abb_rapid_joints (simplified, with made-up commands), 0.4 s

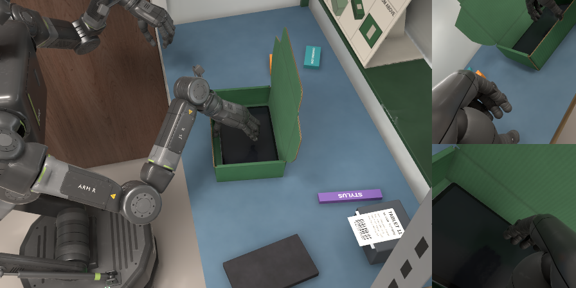R joints 57 13 -45 92 15 -96 50, 587 -71 54, 2 0 -100, 99 -13 2, 93, tips 15 -9 124, 21 99 126, 4 99 125, -13 99 122, -28 98 106. L joints 32 39 4 131 62 -101 5, 422 250 153, 12 -7 -99, -84 52 -14, 24, tips 15 -27 124, 21 -66 125, 3 -66 125, -12 -67 121, -27 -69 109. Torso joints 230. Base. Camera 411 -875 1036, 9 62 -78, 98 -20 -4
T_ROB_R: MoveAbsJ [56.9,12.5,-45.1,92.4,14.5,-96.0,50.4], v10, fine, tool0;
T_ROB_R: g_MoveTo 93.1;
T_ROB_R: Set_thumb [14.8,-9.4,123.7];
T_ROB_R: Set_index [20.8,98.8,125.6];
T_ROB_R: Set_middle [4.3,98.7,125.2];
T_ROB_R: Set_ring [-12.6,98.9,121.8];
T_ROB_R: Set_little [-28.1,98.4,105.5];
T_ROB_L: MoveAbsJ [32.2,39.3,4.3,131.0,62.4,-100.5,5.1], v10, fine, tool0;
T_ROB_L: g_MoveTo 24.4;
T_ROB_L: Set_thumb [15.3,-26.9,124.4];
T_ROB_L: Set_index [20.7,-66.5,125.4];
T_ROB_L: Set_middle [3.5,-66.1,125.1];
T_ROB_L: Set_ring [-12.5,-66.8,121.4];
T_ROB_L: Set_little [-27.4,-68.9,109.0];
Set_torso [230.1];
Set_base [0.0,0.0,0.0];

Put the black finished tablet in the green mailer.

T_ROB_R: MoveAbsJ [63.2,18.8,-43.5,104.1,26.2,-104.4,48.9], v300, fine, tool0;
T_ROB_R: g_MoveTo 92.4;
T_ROB_R: Set_thumb [15.4,-7.1,124.4];
T_ROB_R: Set_index [20.7,98.8,125.6];
T_ROB_R: Set_middle [4.3,98.7,125.1];
T_ROB_R: Set_ring [-12.6,98.5,121.7];
T_ROB_R: Set_little [-28.2,98.6,105.6];
T_ROB_L: MoveAbsJ [32.4,39.3,4.1,131.1,62.3,-100.7,5.3], v10, fine, tool0;
T_ROB_L: g_MoveTo 24.0;
T_ROB_L: Set_thumb [15.4,-26.8,124.4];
T_ROB_L: Set_index [20.6,-65.7,125.2];
T_ROB_L: Set_middle [4.0,-67.1,125.5];
T_ROB_L: Set_ring [-12.5,-67.0,121.5];
T_ROB_L: Set_little [-27.5,-68.7,109.0];
Set_base [-0.1,0.0,0.0];
